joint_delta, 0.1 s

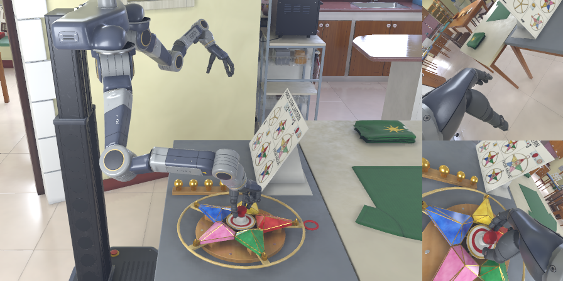R joints 75 44 -66 72 75 -80 -71, 463 -373 872, 0 0 -100, 58 81 0, 46, tips 15 16 124, 23 77 125, 6 77 125, -10 40 66, -22 39 60. L joints 63 62 1 43 37 -101 -80, 420 630 1000, -1 0 -100, -90 43 0, 96, tips 15 12 123, 21 -106 124, 4 -106 125, -13 -107 122, -28 -104 102. Torso joints 650. Base. Camera 353 -1539 1650, 1 90 -43, 100 -1 1

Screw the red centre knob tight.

R381594503337600377234501t500499500i500500500r500500500l500500499 L500500500500500499500500
